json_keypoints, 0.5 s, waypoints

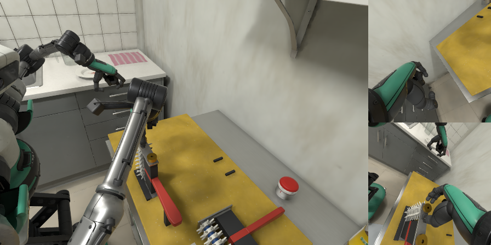R 428 -123 222, 1 -1 -100, 22 98 -1, 37, tips 15 20 124, 24 73 126, 6 73 125, -10 40 66, -22 39 60. L 417 219 210, 0 0 -100, -100 0 0, 28, tips 16 -17 107, 16 -77 107, 6 -44 74, -10 -40 66, -22 -39 60. Base. Camera 299 -564 613, 42 69 -59, 87 -49 6
{"right": {"points": [426.2, -122.2, 342.3, 421.6, -151.3, 222.5, 434.1, -95.3, 222.1], "thumb": [15.1, 20.5, 124.5], "index": [23.8, 72.8, 125.6], "middle": [6.0, 73.1, 125.4], "ring": [-9.5, 40.3, 65.6], "little": [-21.7, 39.4, 59.5]}, "left": {"points": [416.8, 218.7, 329.8, 393.1, 218.6, 209.8, 440.9, 218.6, 209.9], "thumb": [15.6, -17.4, 106.7], "index": [16.2, -76.7, 107.4], "middle": [6.3, -43.7, 74.2], "ring": [-9.6, -39.8, 65.9], "little": [-21.6, -38.6, 59.9]}, "base": [0.0, 0.0, 0.000]}

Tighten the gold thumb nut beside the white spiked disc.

{"right": {"points": [428.3, -123.6, 341.2, 444.8, -137.8, 221.3, 411.6, -110.1, 221.2], "thumb": [15.2, 27.8, 124.5], "index": [23.9, 63.8, 125.7], "middle": [6.0, 65.5, 125.5], "ring": [-9.5, 40.4, 65.1], "little": [-21.4, 39.2, 59.2]}, "left": {"points": [417.0, 219.1, 329.7, 393.3, 219.0, 209.6, 441.0, 218.9, 209.7], "thumb": [16.1, -17.9, 106.8], "index": [16.2, -75.9, 107.8], "middle": [6.3, -43.7, 74.0], "ring": [-9.7, -40.2, 65.1], "little": [-21.5, -38.6, 59.9]}, "base": [0.1, 0.0, 0.000]}
